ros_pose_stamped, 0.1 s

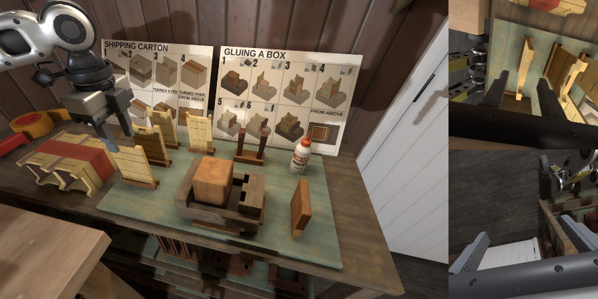R 59 -409 232, 0 0 -100, 0 100 0, 110. L 383 316 171, 0 0 -100, 100 1 0, 44. Base. Head 14 42. Camera 121 20 432, 72 18 -67, 24 -97 0
right_pose: {position: {x: 0.0586, y: -0.4085, z: 0.2319}, orientation: {x: 0.000, y: 1.000, z: 0.000, w: 0.000}}
right_gripper: {position: 0.1100}
left_pose: {position: {x: 0.3827, y: 0.3161, z: 0.1711}, orientation: {x: -0.705, y: -0.709, z: 0.001, w: 0.001}}
left_gripper: {position: 0.0443}
base: {forward: 0.0000, left: 0.0000, turn_left: 0.000}
head: {pan: 0.244, tilt: 0.732}

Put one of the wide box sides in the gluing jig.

right_pose: {position: {x: 0.0586, y: -0.4086, z: 0.2319}, orientation: {x: 0.000, y: 1.000, z: 0.000, w: 0.000}}
left_pose: {position: {x: 0.3836, y: 0.3164, z: 0.1501}, orientation: {x: -0.705, y: -0.709, z: 0.001, w: 0.001}}
base: {forward: -0.0001, left: 0.0000, turn_left: 0.000}
